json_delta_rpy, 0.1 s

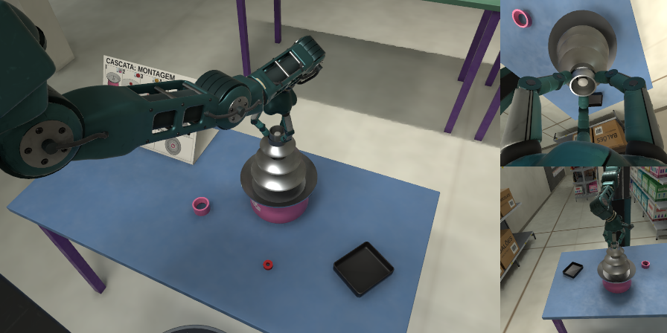R 589 -111 1033, 1 -1 -100, 41 -91 1, 42, tips 0 -30 152, 25 14 151, -25 14 151. Camera -119 -413 1781, 57 32 -75, 42 -91 -7

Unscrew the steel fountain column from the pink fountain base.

{"arm": {"rotation": {"roll": 0.0, "pitch": 0.0, "yaw": -10.6}, "grip": 0.33, "thumb": {"thumb_x": 0.0, "thumb_y": -2.7, "thumb_z": 0.5}, "index": {"index_x": 2.3, "index_y": 1.2, "index_z": 0.3}, "middle": {"middle_x": -1.7, "middle_y": 1.1, "middle_z": 0.2}}}
